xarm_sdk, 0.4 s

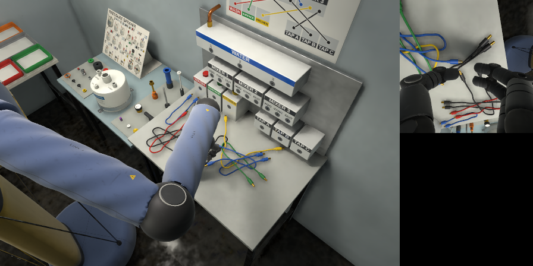R 634 -433 897, 3 8 -100, -94 35 0, 27, tips 0 -26 158, 15 24 160, -15 24 160. Base. Camera 254 -969 1961, 35 49 -80, 76 -64 -6
arm.set_servo_cartesian([634.2, -433.5, 896.5, 180.0, 4.6, -110.2])
arm.set_gripper_position(150)
arm.move_thumb(0.0, -25.5, 158.4)
arm.move_index(15.2, 23.9, 160.4)
arm.move_middle(-15.2, 23.8, 160.1)
base.move(0.0, 0.0, 0.0)

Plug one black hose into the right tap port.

arm.set_servo_cartesian([638.6, -424.8, 896.2, 179.9, 5.1, -127.5])
arm.set_gripper_position(149)
arm.move_thumb(0.0, -26.0, 158.5)
arm.move_index(15.2, 23.8, 160.5)
arm.move_middle(-15.2, 23.7, 160.2)
